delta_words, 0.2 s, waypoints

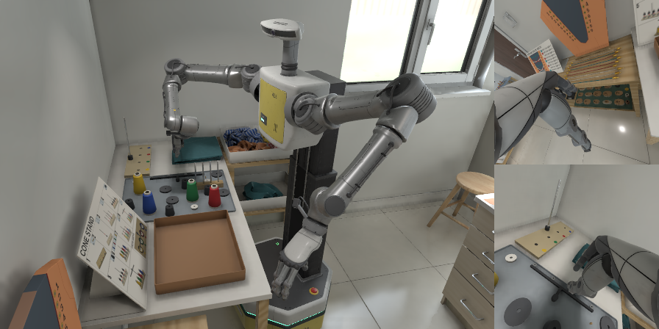R -332 784 1512, -18 98 3, -37 -10 93, 14, tips 15 28 134, 17 70 136, 7 47 81, -11 43 72. L 133 735 686, 0 100 0, 67 0 74, 104, tips 9 10 133, 25 -112 135, 6 -113 135, -11 -113 131. Base. Camera 948, 1 49 87, 100 -2 0

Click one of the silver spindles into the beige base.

R right 41 up 13 near 29 tipaway 2 ccw 4 tipright 4 close 14t501511497i501491497m500500498r500500498 L right 0 B500500500
